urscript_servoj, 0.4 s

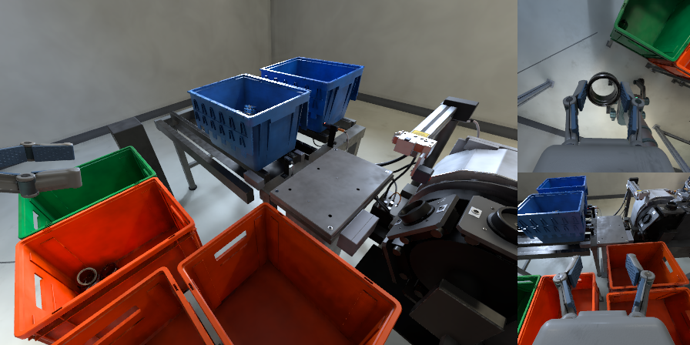R joints 111 69 -103 115 -153 72 84, 618 -428 1046, 84 -40 -37, -43 -90 0, 72. L joints 107 62 -88 111 89 -91 49, 503 296 980, 21 1 -98, 0 -100 0, 53. Torso joints 280. Base. Camera 515 -783 1212, 69 36 -63, 42 -91 -6
servoj([1.9306, 1.2038, -1.8033, 2.0126, -2.6654, 1.2518, 1.4713]) # right
rq_move(62) # right
servoj([1.8605, 1.0734, -1.5432, 1.9305, 1.5609, -1.5807, 0.8614]) # left
rq_move(113) # left
set_torso([0.280])
set_base([0.000, 0.000, 0.0000])

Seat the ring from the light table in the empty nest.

servoj([1.9325, 1.1979, -1.8026, 2.0165, -2.6657, 1.2615, 1.4725]) # right
servoj([1.8593, 1.0809, -1.5424, 1.9296, 1.5624, -1.5783, 0.8538]) # left
rq_move(139) # left
set_base([-0.007, -0.030, 0.0301])
